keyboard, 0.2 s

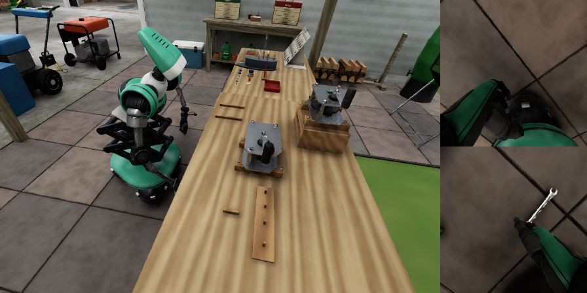R -191 1324 1103, 18 55 82, 2 83 -56, 28, tips 55 104 74, 26 141 101, 5 154 101, -17 145 97, -40 123 85. L -273 1176 1645, -16 47 -87, -9 -88 -46, 21, tips 17 -22 107, 17 -72 108, 6 -44 74, -10 -40 66, -22 -39 59. Base. Camera 1447, 3 62 78, 100 -5 0

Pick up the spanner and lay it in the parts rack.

R> d3 r13 w7 i4 l1 x1 L> x1
